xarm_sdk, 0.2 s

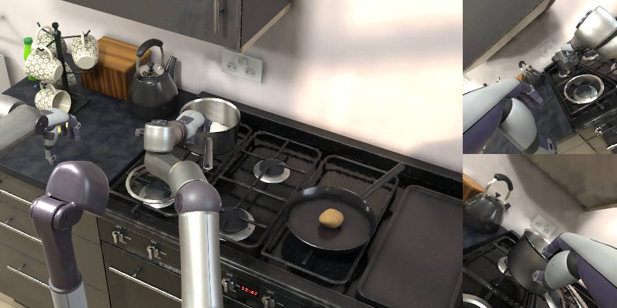R 768 -97 145, 39 -17 -91, 84 -33 42, 0, tips 17 46 136, 23 62 137, 5 60 137, -13 68 133. L 568 210 243, 14 -5 -99, -94 32 -14, 79, tips 16 -3 137, 27 -99 138, 5 -99 138, -16 -100 134. Camera -685 -311 1272, 78 6 -63, 9 -100 2
right.set_servo_cartesian([768.1, -96.5, 145.5, 155.0, 0.7, 68.3])
right.set_gripper_position(0)
right.move_thumb(17.2, 45.7, 136.0)
right.move_index(23.4, 61.8, 136.8)
right.move_middle(5.5, 59.5, 137.1)
right.move_ring(-13.3, 67.9, 133.2)
left.set_servo_cartesian([568.1, 210.3, 243.1, -171.8, 0.0, -108.7])
left.set_gripper_position(639)
left.move_thumb(16.2, -3.3, 137.0)
left.move_index(26.9, -99.0, 137.8)
left.move_middle(5.5, -99.4, 138.3)
left.move_ring(-16.2, -99.7, 134.2)

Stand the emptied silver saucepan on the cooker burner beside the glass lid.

right.set_servo_cartesian([813.6, -85.5, 141.6, 153.9, 0.4, 73.8])
right.move_thumb(20.6, 76.1, 120.7)
right.move_index(22.6, 46.0, 130.3)
right.move_middle(5.5, 50.4, 132.2)
right.move_ring(-13.4, 65.5, 132.4)
left.set_servo_cartesian([567.9, 210.4, 243.1, -171.8, -0.1, -108.7])
left.set_gripper_position(642)
left.move_thumb(16.2, -3.5, 137.0)
left.move_index(27.3, -99.0, 137.8)
left.move_middle(5.5, -99.1, 138.3)
left.move_ring(-15.8, -99.9, 134.2)
